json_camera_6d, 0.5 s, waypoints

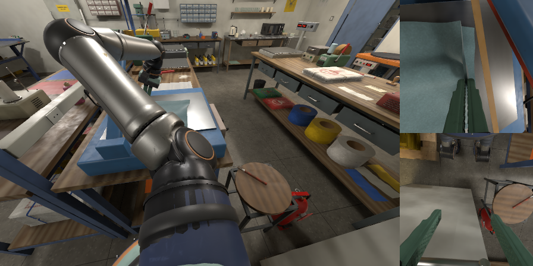R 297 142 122, 0 74 67, -17 -66 73, 80. L -258 -141 622, -42 72 56, -91 -28 -31, 3. Camera 1352, 0 -74 -67
{"right": {"position": [0.297, 0.142, 0.122], "rotation": [-0.985, 0.114, -0.126, -0.170, -0.662, 0.730], "gripper": 0.080}, "left": {"position": [-0.258, -0.141, 0.622], "rotation": [0.065, 0.638, -0.767, -0.907, -0.283, -0.312], "gripper": 0.003}}

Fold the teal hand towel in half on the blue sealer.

{"right": {"position": [0.297, 0.142, 0.121], "rotation": [-0.985, 0.114, -0.126, -0.170, -0.662, 0.730], "gripper": 0.080}, "left": {"position": [-0.291, -0.122, 0.645], "rotation": [0.032, 0.639, -0.769, -0.908, -0.304, -0.290], "gripper": 0.000}}
